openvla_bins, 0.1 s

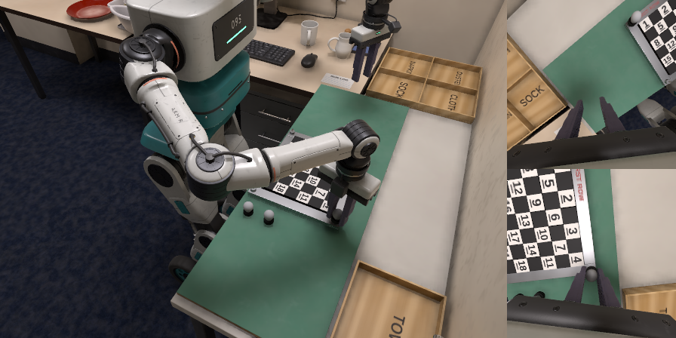R 209 118 906, 0 69 73, 73 50 -47, 26. L 352 -307 1183, 1 69 72, -83 40 -38, 40. Base. Camera 788, -1 -69 -72

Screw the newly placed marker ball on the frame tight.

128 128 128 128 147 147 44 128 128 128 128 128 128 80 128 128 128
